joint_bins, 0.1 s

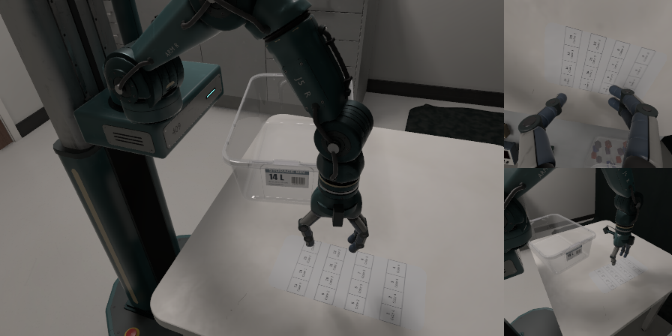R joints 44 -38 44 103 0 33 -22, 496 -135 853, 0 0 -100, 96 27 0, 56, tips 0 -36 122, 10 35 123, -10 35 123. Torso joints 690. Camera 556 -565 1366, -33 71 -63, 93 37 -7

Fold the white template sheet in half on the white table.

121 134 141 115 130 127 142 120 128 123 129 128 133 129 128 133 129 128
